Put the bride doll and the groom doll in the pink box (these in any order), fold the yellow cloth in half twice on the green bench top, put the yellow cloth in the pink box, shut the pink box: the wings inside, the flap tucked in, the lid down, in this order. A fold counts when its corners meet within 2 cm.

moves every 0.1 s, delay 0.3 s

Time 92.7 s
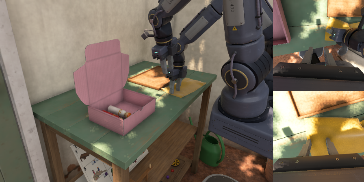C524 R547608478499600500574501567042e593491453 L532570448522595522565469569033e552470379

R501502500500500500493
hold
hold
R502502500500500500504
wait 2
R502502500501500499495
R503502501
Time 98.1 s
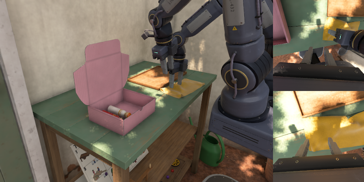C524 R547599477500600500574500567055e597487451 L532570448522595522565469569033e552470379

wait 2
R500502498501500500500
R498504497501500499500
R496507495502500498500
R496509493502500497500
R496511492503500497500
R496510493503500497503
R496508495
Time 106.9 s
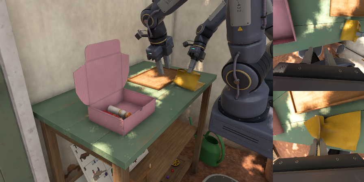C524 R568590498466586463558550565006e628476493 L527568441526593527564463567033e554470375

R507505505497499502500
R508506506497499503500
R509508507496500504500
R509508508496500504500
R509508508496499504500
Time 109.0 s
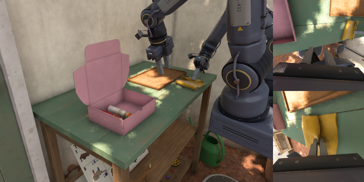C524 R578604507454570446545571554006e630492517 L527568441526593527564463567033e554470375

R505499504
R504499504
R504500504
R503500502
hold
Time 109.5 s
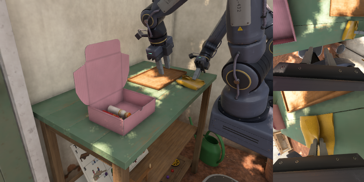C524 R579604509454571446545571554006e631492517 L527568441526593527564463567033e554470375

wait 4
R500499499
hold
hold
hold
R500499499500500500514
R500498499500500500528
R499497497
R498495496500500500540
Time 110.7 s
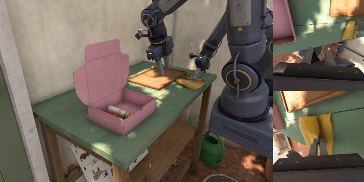C524 R580604510454571446545571554006e631492517 L527568441526593527564463567033e554470375

R497494495500500500531
R497494495500500500530
R497494495
R498497496
R498496496 L501499500
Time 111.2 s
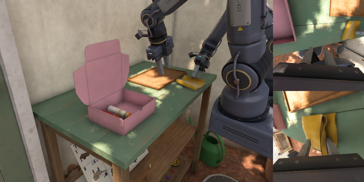C524 R578602508454570445545571554052e631491516 L527568441526593527564463567033e554470375

R498495496
hold
hold
hold
hold
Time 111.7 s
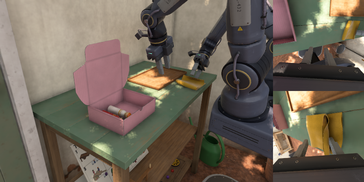C524 R577600507455571446545571554062e632489514 L527568441526593527564463567033e554470375

R501499499
R501497499501500500497
R502494500503500498507
R504489502507500495490
R505482503510499492500
R505481502512499490500
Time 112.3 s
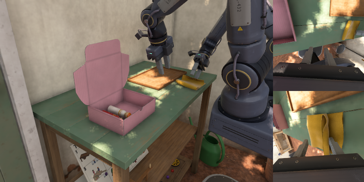C524 R577599506455571446545571554062e632489514 L527568441526593527564463567033e554470375

R503486499513500488492
R502493495514501488482
R500499491514501489500
R499502489514501489490
R499503488514500488500e478493464
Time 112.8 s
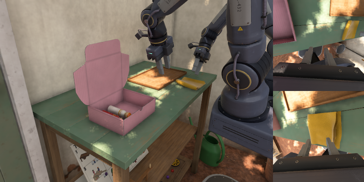C524 R579592507466585459554553565044e633479501 L527568441526593527564463567033e554470375

R498503488514500488490
R499503488513500488500
R499505489513501489495
R499509491512501491500
R500515492509500493500
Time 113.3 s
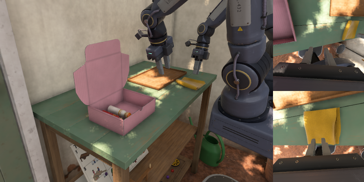C524 R578593502485597482563523574014e624474483 L527568441526593527564463567033e554470375

R501521494506500495500
R502522496504500496500
R502517497503500497500
R501510498502500499503
R501504499501500500503
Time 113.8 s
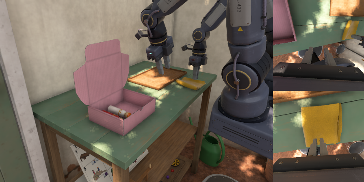C524 R577599498500600500565500576007e611476468 L527568441526593527564463567033e554470375

R501501499500500500503
R501500500500500500503
R501499500500500500503
R502499500500500500497
hold
